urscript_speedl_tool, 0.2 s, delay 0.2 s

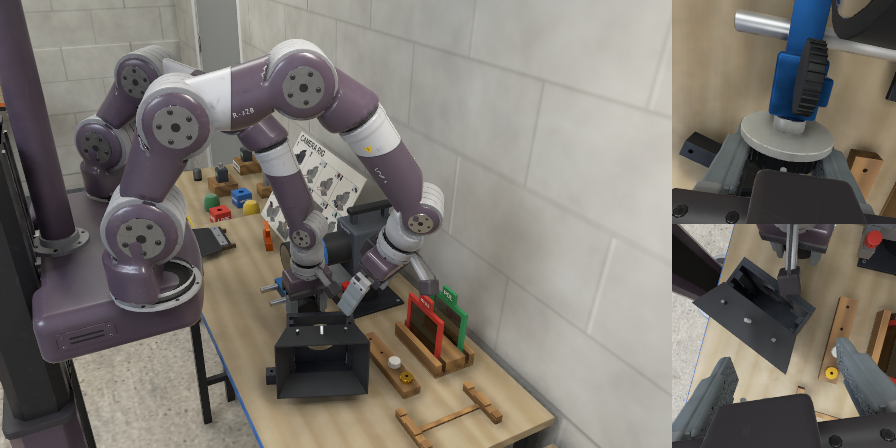R 56 572 820, -35 89 28, 63 0 78, 94. L -58 737 970, -4 100 9, 90 0 44, 55. Base. Camera 823, 0 47 88, 100 -1 0

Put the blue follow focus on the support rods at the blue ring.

speedl(in_tool([-0.003, -0.001, -0.001, 0.00, 0.00, 0.00]), a=5) # right
rq_move(0) # right
speedl(in_tool([-0.004, 0.107, -0.002, 0.01, 0.03, -0.01]), a=5) # left
rq_move(173) # left
set_base([0.000, 0.000, 0.00])
